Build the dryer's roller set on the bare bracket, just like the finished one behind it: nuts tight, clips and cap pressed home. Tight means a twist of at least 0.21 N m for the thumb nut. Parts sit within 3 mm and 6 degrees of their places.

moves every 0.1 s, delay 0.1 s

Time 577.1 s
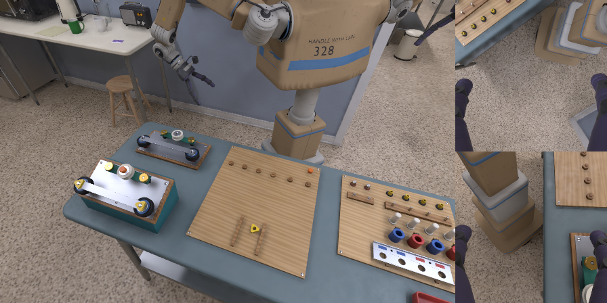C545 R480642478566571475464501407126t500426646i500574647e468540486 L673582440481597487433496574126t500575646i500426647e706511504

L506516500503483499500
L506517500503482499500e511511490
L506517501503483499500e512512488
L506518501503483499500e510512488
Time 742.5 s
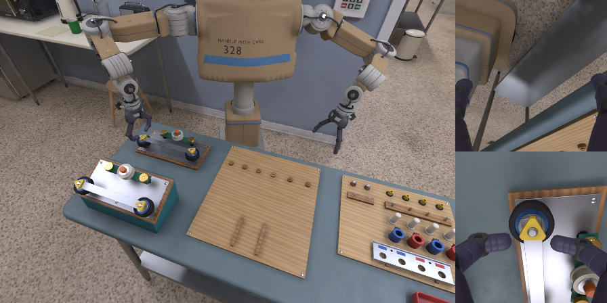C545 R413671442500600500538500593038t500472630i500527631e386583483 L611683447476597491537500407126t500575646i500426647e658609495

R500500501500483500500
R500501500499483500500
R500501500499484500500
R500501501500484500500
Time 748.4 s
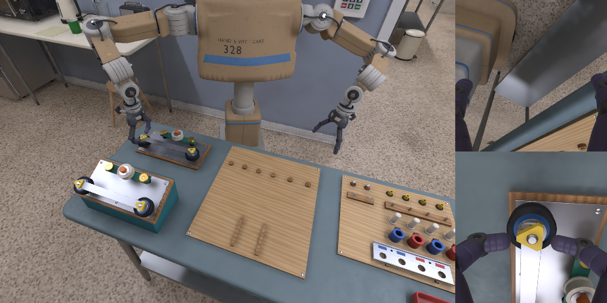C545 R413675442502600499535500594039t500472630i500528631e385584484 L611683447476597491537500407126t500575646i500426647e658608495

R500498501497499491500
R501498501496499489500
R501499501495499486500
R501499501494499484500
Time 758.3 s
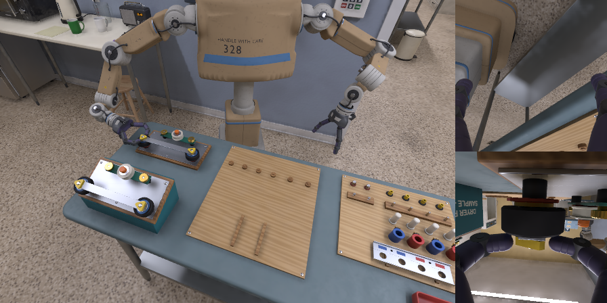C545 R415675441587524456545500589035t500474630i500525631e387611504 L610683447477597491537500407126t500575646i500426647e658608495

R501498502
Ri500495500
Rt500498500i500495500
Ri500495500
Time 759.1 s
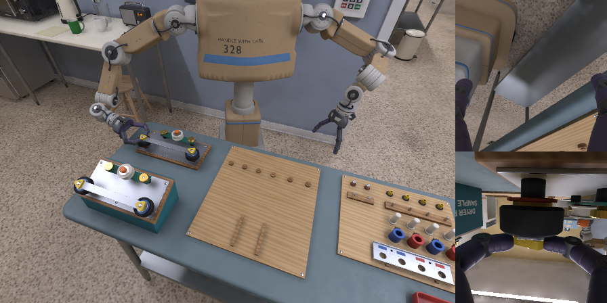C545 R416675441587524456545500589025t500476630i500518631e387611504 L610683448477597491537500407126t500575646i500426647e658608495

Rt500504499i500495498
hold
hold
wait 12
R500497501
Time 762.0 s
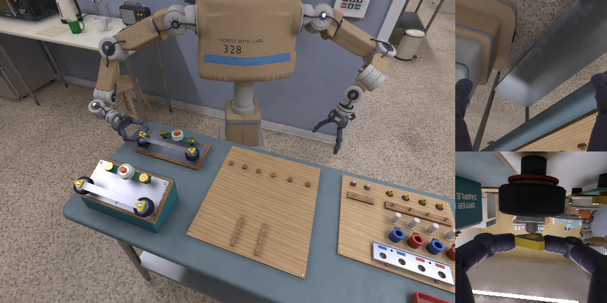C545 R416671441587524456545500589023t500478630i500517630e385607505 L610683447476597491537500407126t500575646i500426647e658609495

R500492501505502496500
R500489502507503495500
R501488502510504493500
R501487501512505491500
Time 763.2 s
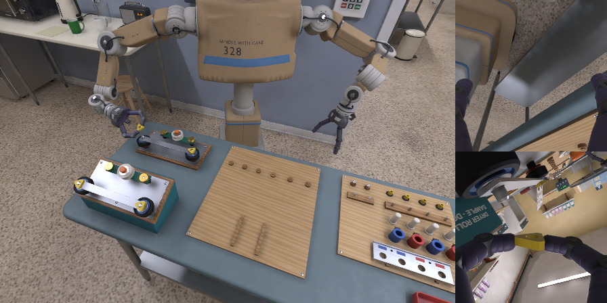C545 R415661441585515449548439562023t500478630i500517630e383604510 L610683447476597491537500407126t500575646i500426647e658609495

R501495501514504490500i500496499
R501495501514505489500
R501496501513505489500
R501497501513504489500
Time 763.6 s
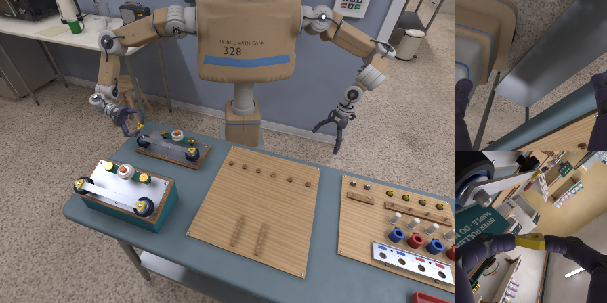C545 R416660441583512446540420544023t500478630i500518631e384604512 L610683447476597491537500407126t500575646i500426647e658609495

R500497501513503489500
R500497502513503489500
R500497502513504489500
R500497501512504489500
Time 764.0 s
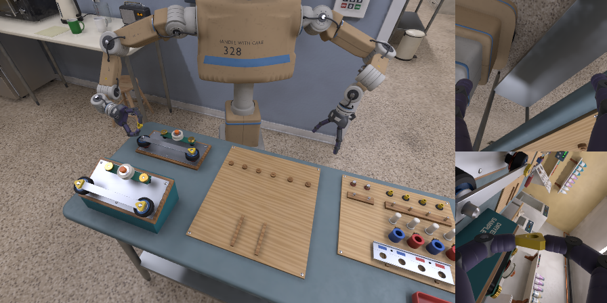C545 R415659441582510444527407524023t500478630i500518631e384605514 L610683447476597491537500407126t500575646i500426647e658609495

R501497501512504488500
R501497502513504488500
R500497502513504489500
R500498501512503489500
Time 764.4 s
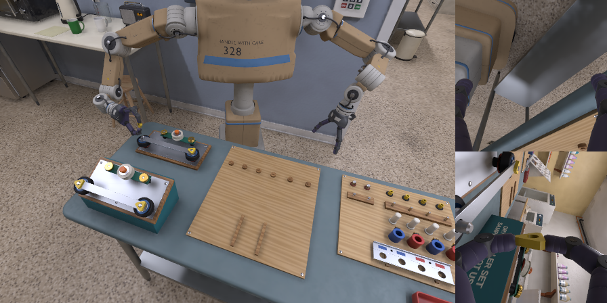C545 R415658441580506441513401507023t500478630i500518631e385606517 L610683447476597491537500407126t500575646i500426647e658609495

R501498500512503488500
R501499501512503488500
R500499502512503487500
R500499501512503486500
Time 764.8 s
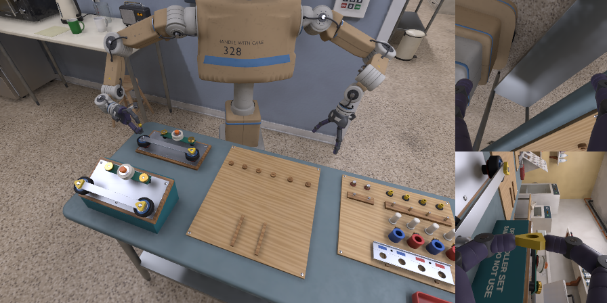C545 R415658441579503438494401488023t500478630i500518631e386609519 L610683447476597491537500407126t500575646i500426647e658609495

R501499501512503487500
R502500501511502487500
R501500501511502487500
R501500501512503487500
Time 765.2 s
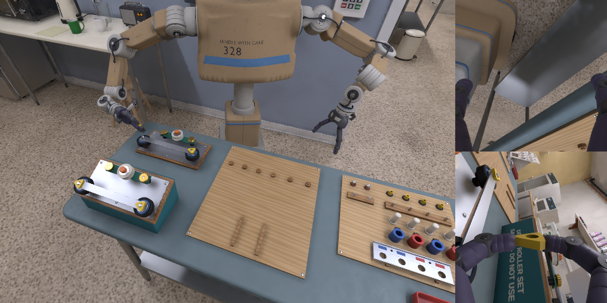C545 R415658441576498435473408471023t500478630i500518631e388612522 L610683447476597491537500407126t500575646i500426647e658609495

R501500501512503487500
R500500502511502487500
R500500502511502487500
R501501501511502486500
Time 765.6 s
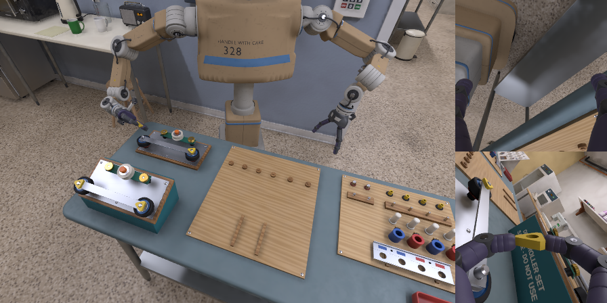C545 R415659441573495432452424456023t500478630i500518631e389615525 L610683447476597491537500407126t500575646i500426647e658609495

R501501501511501486500
R500501501510500486500
R500502501510500486500
R501502501510501486500
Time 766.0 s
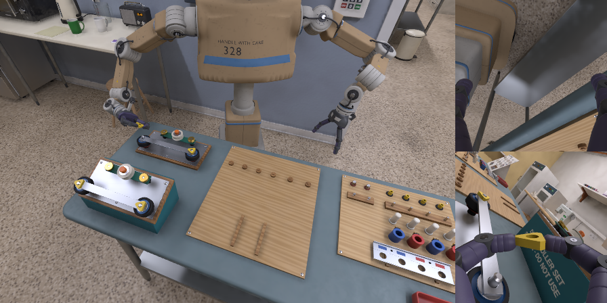C545 R415660441571490430439441446023t500478630i500518631e392619526 L610683447476597491537500407126t500575646i500426647e658609495

R501503501510501485500
R501503502510501486500
R500504502510500486500
R501506502510500486500
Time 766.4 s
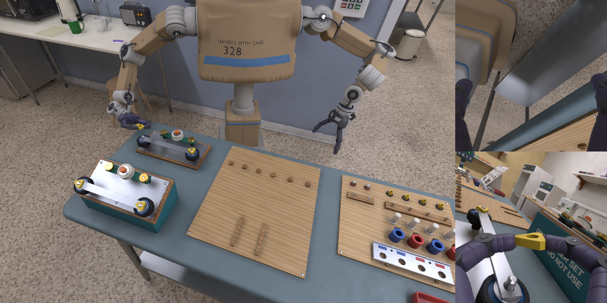C545 R415661441567486427428466440023t500478630i500518631e395623528 L610683447476597491537500407126t500575646i500426647e658609495

R501506501510500486500
R500507501509500486500
R500507500507500488500
R501506501506500491500
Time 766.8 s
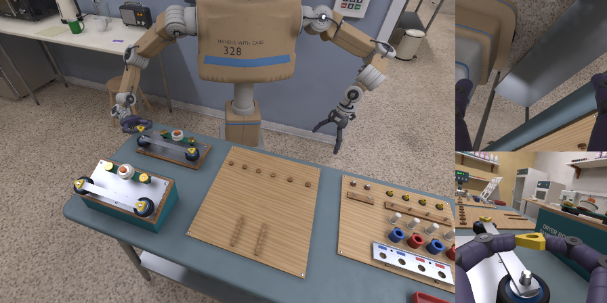C545 R415665441564482425423491437023t500478630i500518631e399628528 L610683447476597491537500407126t500575646i500426647e658609495

R501505501504500493500
hold
hold
R500499501501500500500
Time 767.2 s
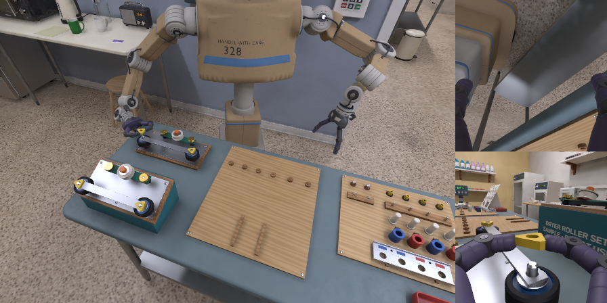C545 R415667441562480424423500436023t500478630i500518631e400629527 L610683447476597491537500407126t500575646i500426647e658609495

hold
hold
hold
R500501501499501500500
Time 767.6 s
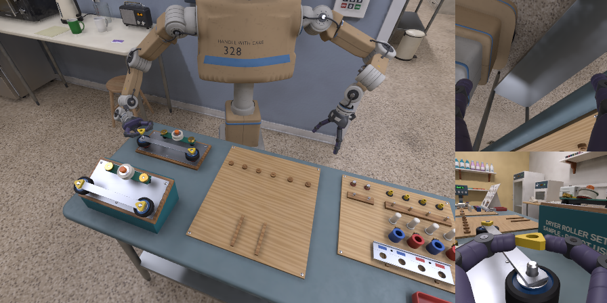C545 R415667441562481424423501436023t500478630i500518631e400629527 L611683447476597491537500407126t500575646i500426647e658609495

R500504500499502499500
R500505500499503499500
R500504501
R501504501499501500500
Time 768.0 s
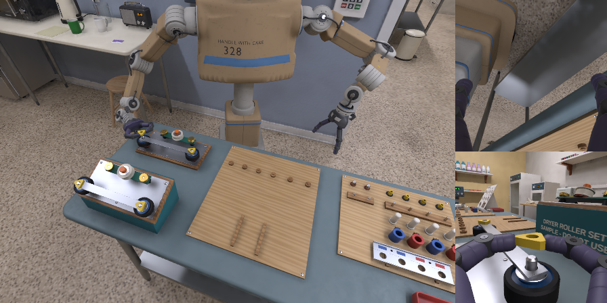C545 R415669441560479423421501439023t500478630i500518631e402632527 L611683447476597491537500407126t500575646i500426647e658609495

R501504501
R500504501
R500503500
R500502500
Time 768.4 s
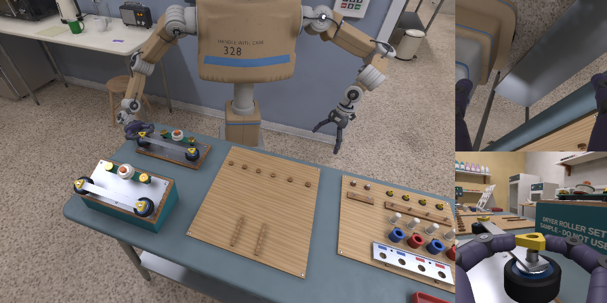C545 R415671441559478423421500439023t500478630i500518631e403633525 L611683447476597491537500407126t500575646i500426647e658609495

R500501501
R500501501
R500501501
R500501502
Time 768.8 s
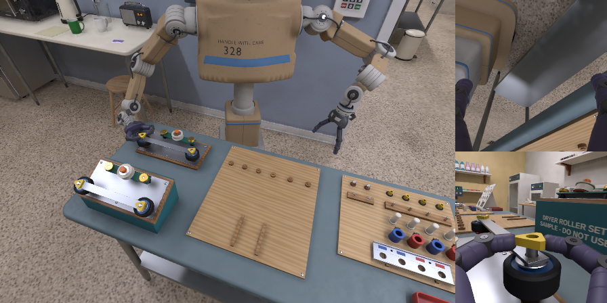C545 R415672441559478423421500439023t500478630i500518631e403634524 L611683447476597491537500407126t500575646i500426647e658609495

R500501502
hold
R500500501
R500501501
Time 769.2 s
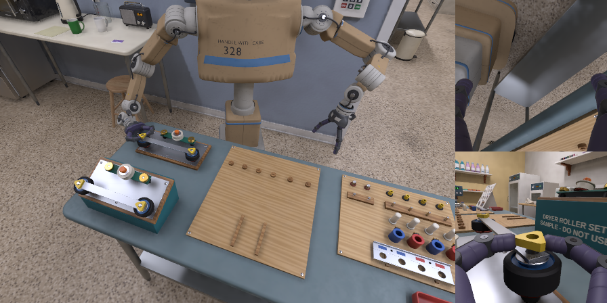C545 R415673441559478423421500439023t500478630i500518631e404634524 L611683447476597491537500407126t500575646i500426647e658609495

R500501501
R500501501i500495497
hold
hold
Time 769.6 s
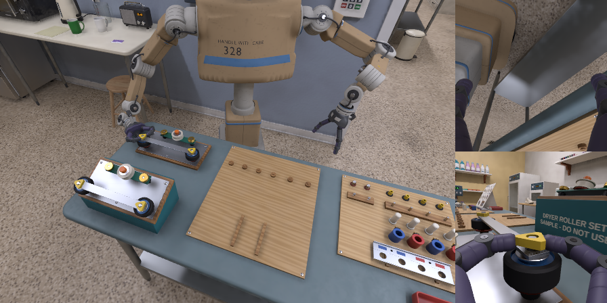C545 R415673441559478423421500439020t500479629i500516630e404635523 L611683447476597491537500407126t500575646i500426647e658609495

Rt500503500i500497499
R500499501
hold
Ri500496499
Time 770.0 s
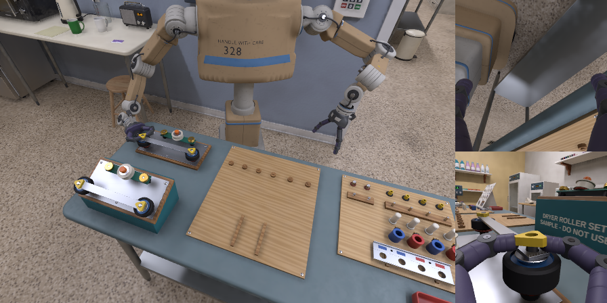C545 R415673441559479422421500439016t500481629i500514629e404634523 L611683447476597491537500407126t500575646i500426647e658609495

Rt500502499
Ri500497499
Ri500497499
Rt500501500i500497499
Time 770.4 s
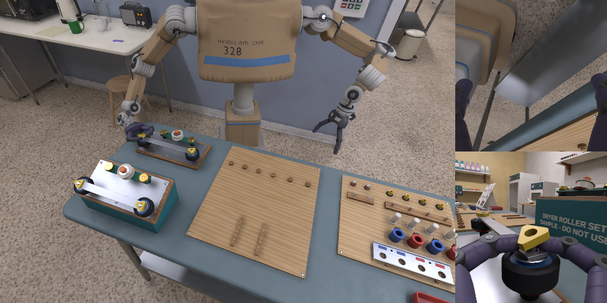C545 R415673441560479423421500439013t500483629i500513629e404634523 L610683447476597491537500407126t500575646i500426647e658609495

Rt500501500i500496499
hold
Rt500501500
R501498501i500499499
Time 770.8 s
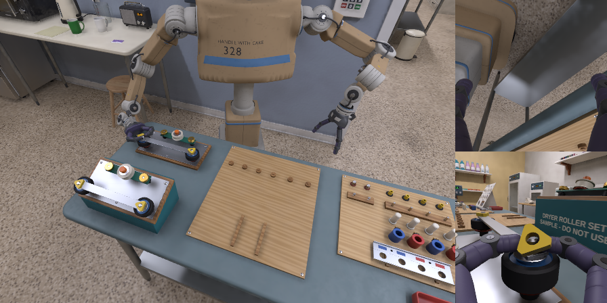C545 R415673441559479423421500439012t500484629i500512630e404634523 L610683447476597491537500407126t500575646i500426647e658609495

R502497500t500498501i500503500
Rt500497501i500506501
R502498499t500497501i500506501
hold
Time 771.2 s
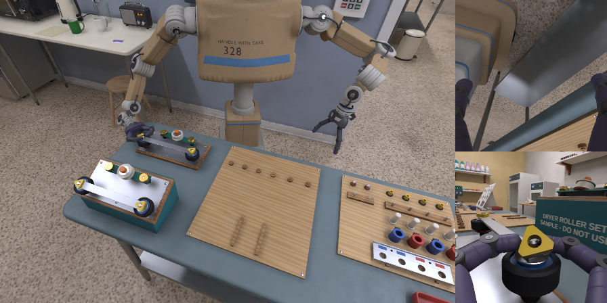C545 R416673440559479423421500439019t500482630i500517630e404634523 L611683448476597491537500407126t500575646i500426647e658609495

hold
hold
hold
hold
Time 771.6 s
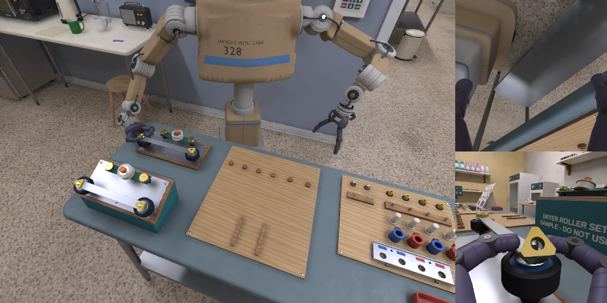C545 R416673440559479423421500439021t500481630i500519631e404634523 L611683447476597491537500407126t500575646i500426647e658609495

hold
hold
hold
R501498501
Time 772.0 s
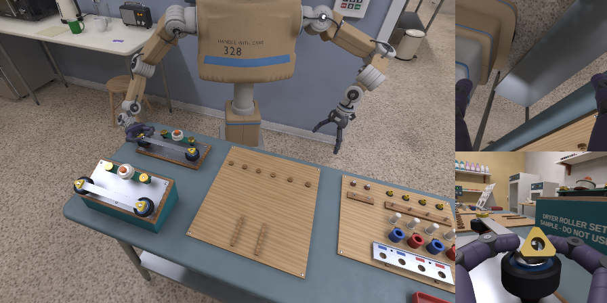C545 R416673440559479423421500439021t500481630i500519631e404634523 L611683447476597491537500407126t500575646i500426647e658609495

R501498500
hold
R501499500
hold
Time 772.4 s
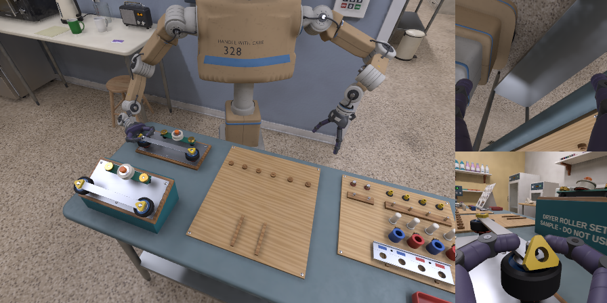C545 R416673440559479423421500439021t500481630i500519631e404634523 L611683447476597491537500407126t500575646i500426647e658609495

R501499500
hold
R501498500
R500498500
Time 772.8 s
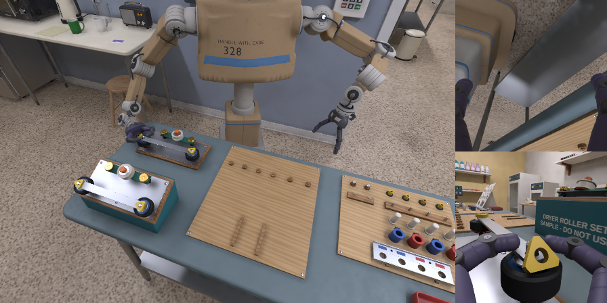C545 R416673439559478423421500439021t500481630i500519631e404634523 L611683447476597491537500407126t500575646i500426647e658609495

hold
hold
hold
R501492501t500491501i500508500
R501485501500500501500
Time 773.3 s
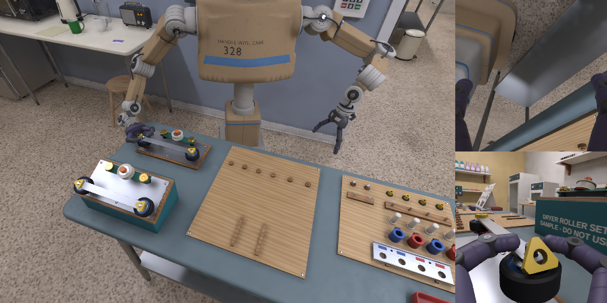C545 R416672439559479422421500439024t500479630i500520631e403634524 L610683447476597491537500407126t500575646i500426647e658609495

R499483501501498505500
R499484501501495509500t500498499
R500488501501493512500
R499492501502492514500
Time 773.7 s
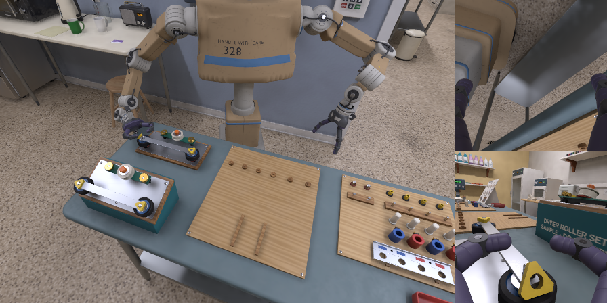C545 R416666439566488426425492434038t500472630i500527631e396625526 L611683448476597491537500407126t500575646i500426647e658609495

R497495503502492515500
R495496504501492515500
R493497505502492515500
R492498506502492515500
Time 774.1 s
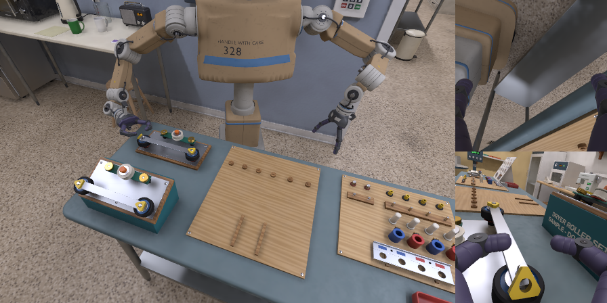C545 R415665440574504433435480427038t500472630i500527631e388613523 L610683447476597491537500407126t500575646i500426647e658609495

R491498506502492514500
R491497506502492515500
R492497506502492515500
R493498506502493515500
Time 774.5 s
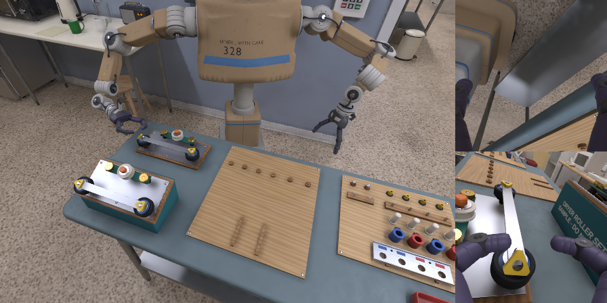C545 R410666443579526444452468418038t500472630i500527631e383600517 L610683447476597491537500407126t500575646i500426647e658609495

R494500505502493515500
R495502505502492515500e496471465
R497503505502492514500
R497502505501492513500
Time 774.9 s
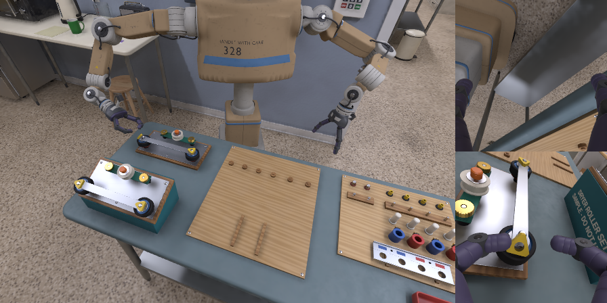C545 R408668445577543453468463413038t500472630i500527631e381587503 L610683448477597491537500407126t500575646i500426647e658609495

R497503505501492512500
R497502505501494511500e504483479
R497502505501495509500
R498501503500496507500
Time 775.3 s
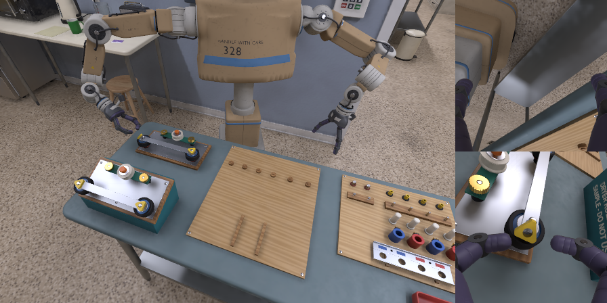C545 R406670447572559463486461409038t500472630i500527631e383580492 L611683447477597491537500407126t500575646i500426647e658608495

hold
hold
hold
hold
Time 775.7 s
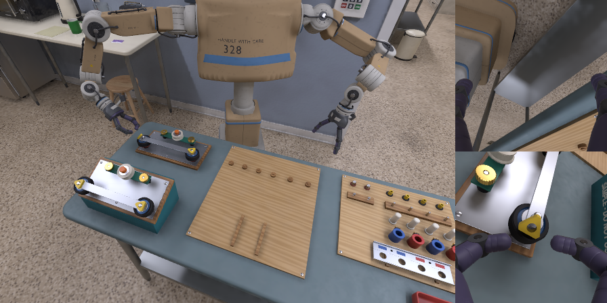C545 R405671447571561464488460409038t500472630i500527631e383579490 L610683447477597491537500407126t500575646i500426647e658608495

R504502501
R507505500
R508505498
R509505498
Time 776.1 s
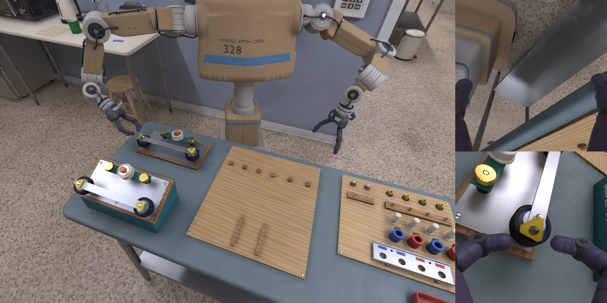C545 R408673447571561464488460409038t500472630i500527631e383580490 L610683447477597491537500407126t500575646i500426647e658608495

R507504498
R506502499
hold
R501499500
